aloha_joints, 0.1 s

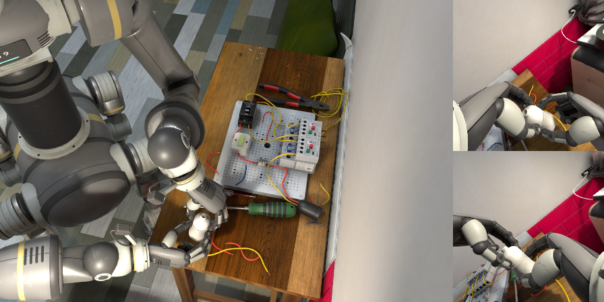R joints 72 20 -87 87 -144 -5 -89, 545 185 669, -35 92 -18, 93 34 -11, 29, tips 13 18 104, 20 59 105, 6 60 105, -8 33 53, -18 33 48. L joints 32 23 -16 133 -2 -105 68, 545 200 700, -4 -20 -98, -72 -68 17, 28, tips 11 -16 104, 20 -57 105, 4 -57 105, -8 -36 47, -18 -35 43. Torso joints 104. Camera 880 55 1445, -50 30 -81, 52 86 0
[0.561, 0.396, -0.287, 2.325, -0.034, -1.828, 1.186, 0.34, 0.011, -0.016, 0.104, 0.020, -0.057, 0.105, 0.004, -0.057, 0.105, -0.008, -0.036, 0.047, -0.018, -0.035, 0.043, 1.263, 0.350, -1.514, 1.513, -2.512, -0.081, -1.548, 0.36, 0.013, 0.018, 0.104, 0.020, 0.059, 0.105, 0.006, 0.060, 0.105, -0.008, 0.033, 0.053, -0.018, 0.033, 0.048, 0.104]

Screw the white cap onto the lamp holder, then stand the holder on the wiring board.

[0.557, 0.398, -0.285, 2.327, -0.031, -1.821, 1.185, 0.16, 0.013, -0.032, 0.101, 0.020, -0.051, 0.104, 0.004, -0.048, 0.101, -0.008, -0.035, 0.047, -0.018, -0.035, 0.043, 1.263, 0.350, -1.513, 1.513, -2.512, -0.081, -1.548, 0.18, 0.016, 0.049, 0.093, 0.018, 0.042, 0.101, 0.005, 0.044, 0.099, -0.008, 0.034, 0.051, -0.017, 0.034, 0.046, 0.104]
